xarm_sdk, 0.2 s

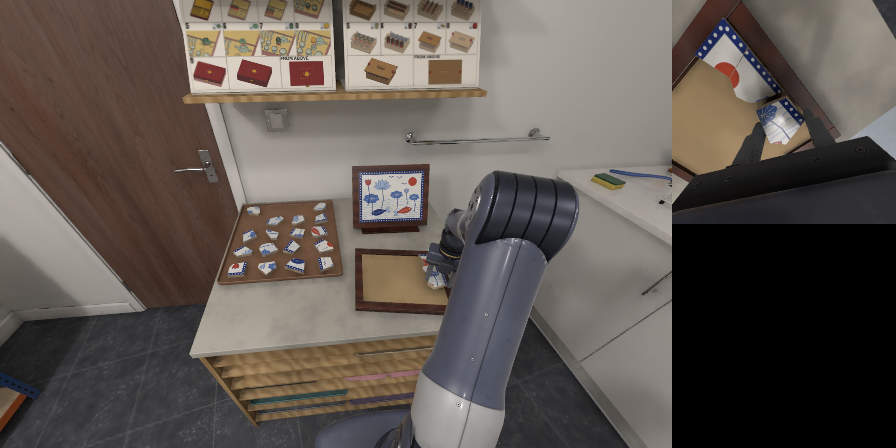R 480 -221 872, 0 0 -100, -52 -86 0, 56. Base. Camera 26 144 1492, 77 -7 -63, -10 -100 0
arm.set_servo_cartesian([479.6, -221.5, 871.5, -179.8, 0.3, -31.1])
arm.set_gripper_position(430)
base.move(0.0, 0.0, 0.0)

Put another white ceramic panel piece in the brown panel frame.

arm.set_servo_cartesian([479.2, -221.4, 870.6, -179.8, 0.2, -31.1])
arm.set_gripper_position(353)
base.move(0.0, -0.1, 0.0)
